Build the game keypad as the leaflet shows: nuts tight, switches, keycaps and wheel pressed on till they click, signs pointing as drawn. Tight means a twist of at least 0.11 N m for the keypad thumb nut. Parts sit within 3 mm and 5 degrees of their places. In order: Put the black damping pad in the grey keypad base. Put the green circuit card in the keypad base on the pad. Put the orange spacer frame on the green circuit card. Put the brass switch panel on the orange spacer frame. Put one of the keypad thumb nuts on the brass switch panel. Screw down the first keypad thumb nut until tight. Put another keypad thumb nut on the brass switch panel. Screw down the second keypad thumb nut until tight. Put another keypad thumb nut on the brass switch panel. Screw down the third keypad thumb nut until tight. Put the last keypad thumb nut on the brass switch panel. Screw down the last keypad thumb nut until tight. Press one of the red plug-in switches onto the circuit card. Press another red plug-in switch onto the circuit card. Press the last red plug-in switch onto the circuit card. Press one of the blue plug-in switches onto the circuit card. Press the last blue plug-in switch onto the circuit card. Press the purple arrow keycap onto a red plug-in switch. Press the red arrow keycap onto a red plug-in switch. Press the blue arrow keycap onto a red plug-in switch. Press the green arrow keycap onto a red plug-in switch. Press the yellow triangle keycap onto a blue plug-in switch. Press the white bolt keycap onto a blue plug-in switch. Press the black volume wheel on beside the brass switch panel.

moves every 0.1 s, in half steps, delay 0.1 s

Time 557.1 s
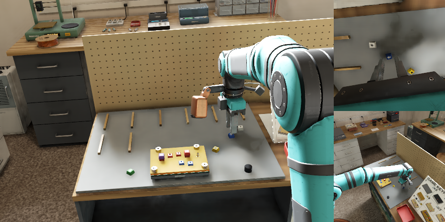C530 R547667493499600500519500402029

hold
hold
R499498498
hold
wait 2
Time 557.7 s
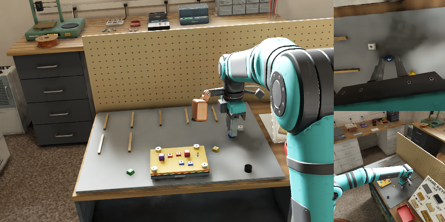C530 R547668493499600500519500402029

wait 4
R500498497
R500500497
R500506497
R500510497
R500514497
R500514497
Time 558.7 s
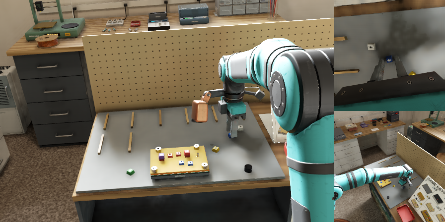C530 R548670493499600500519500402029

R500512497
R500508497
hold
hold
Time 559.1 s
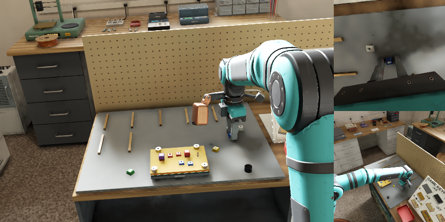C530 R548672493499600500519500402029

R499498498502500499493
hold
hold
R499496498500500500493
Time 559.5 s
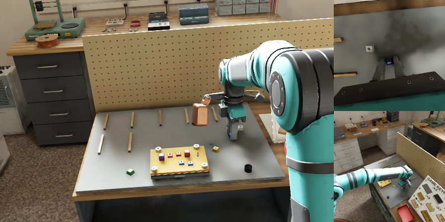C530 R548672493500600500519500402022

hold
R499496498500500500493
hold
hold
R499498498500500500504
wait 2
R500496497
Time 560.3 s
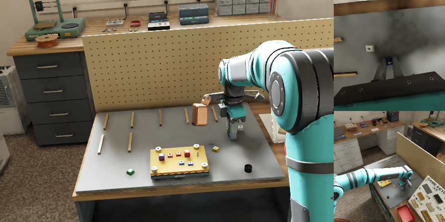C530 R548672493500600500519500402017

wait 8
R499492498500508500500
R497484500500516500500
R497476500500528500500
R497468500500536500500
